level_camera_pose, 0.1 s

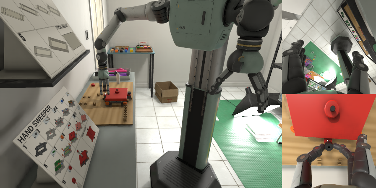R -257 511 1216, 1 100 -6, 20 -6 -98, 18, tips 0 -19 145, 23 84 143, 0 17 146, -23 87 141. L 296 242 515, 0 100 0, -72 0 69, 126, tips 0 76 145, 23 -74 147, 0 -74 147, -23 -74 147. Base. Camera 1400, 0 41 91, 100 0 0
R436628554501600494520494402018t500500500i500500500m500500500r500500500 L574560379500600500428500569126t500500500i500500500m500500500r500500500 B500500500

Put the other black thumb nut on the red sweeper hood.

R436629554501600495520494402004t500511496i500504497m500484493
